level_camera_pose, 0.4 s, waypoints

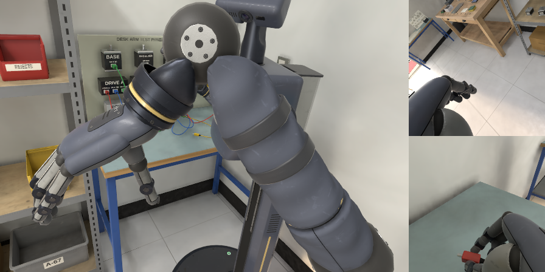R 155 591 1547, 35 80 49, 81 0 -59, 2, tips 16 33 124, 16 58 126, 6 44 66, -10 41 59, -21 40 53. L -105 234 261, 0 100 0, 99 0 17, 96, tips 15 12 123, 21 -106 124, 4 -106 125, -13 -107 122, -28 -104 102. Base. Camera 666, 4 46 89, 100 -9 0
R539648637535580549581500441002t500500500i500500500m500500500r500500500l500500500 L474559315500600500599500517096t500500500i500500500m500500500r500500500l500500500 B500500500

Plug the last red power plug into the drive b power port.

R539623637530580552587500450000t500506499i501494499m500501499r500499500 L474559315500600500598500518096
